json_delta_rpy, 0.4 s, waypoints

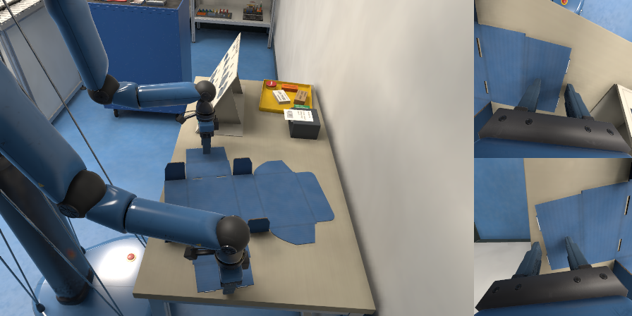R 533 -274 903, -1 9 -100, -18 98 9, 48. L 439 249 903, 1 -8 -100, -18 98 -8, 48. Base. Camera 515 -675 1677, 4 75 -67, 100 1 6

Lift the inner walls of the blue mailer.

{"right": {"position": {"x": 0.8, "y": 0.3, "z": -0.5}, "rotation": {"roll": -0.3, "pitch": 0.0, "yaw": 0.0}}, "left": {"position": {"x": 0.3, "y": 0.7, "z": -1.5}, "rotation": {"roll": 0.2, "pitch": 0.0, "yaw": 0.0}}, "base": {"forward": -0.1, "left": 0.0, "turn_left": 0.0}}
